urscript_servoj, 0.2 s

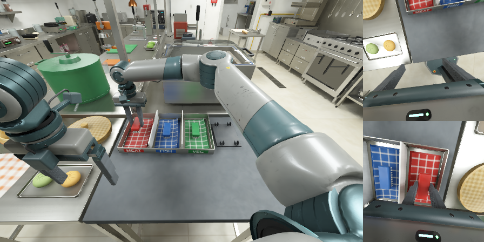R joints 97 16 -100 76 98 -83 86, 692 -53 73, 0 0 -100, 44 90 0, 37. L joints 106 33 -83 135 -71 91 -103, 395 113 187, 1 0 -100, -44 -90 0, 128. Torso joints 689. Base. Camera 133 -35 542, 68 -32 -66, -42 -91 0
servoj([1.6917, 0.2753, -1.7522, 1.3337, 1.7157, -1.4554, 1.4979]) # right
rq_move(181) # right
servoj([1.8445, 0.5826, -1.4552, 2.3568, -1.2343, 1.5932, -1.8054]) # left
rq_move(0) # left
set_torso([0.689])
set_base([0.000, 0.000, 0.0000])

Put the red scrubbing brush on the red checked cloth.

servoj([1.6617, 0.2774, -1.7603, 1.3394, 1.6894, -1.4290, 1.5026]) # right
rq_move(255) # right
